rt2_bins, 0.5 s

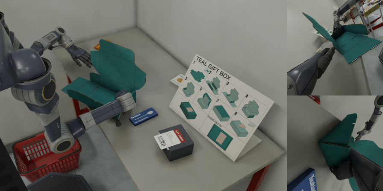R 520 -71 827, 72 13 -69, -28 95 -11, 4, tips 18 39 123, 23 58 124, 4 57 124, -12 56 120, -28 59 108. L 485 352 829, 8 -30 -95, -27 91 -31, 30, tips 56 -104 74, 27 -143 97, 5 -153 102, -17 -145 97, -40 -121 88. Base. Camera -60 -914 1774, 47 59 -66, 78 -62 0

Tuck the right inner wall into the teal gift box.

0 128 128 128 128 128 128 178 126 104 132 129 146 131 128 142 130 128 141 129 128 138 128 128 128 128 128 128 128 175 128 128 128 128 128 128 128 128 128 128 128 128 128 128 128 128 128 128
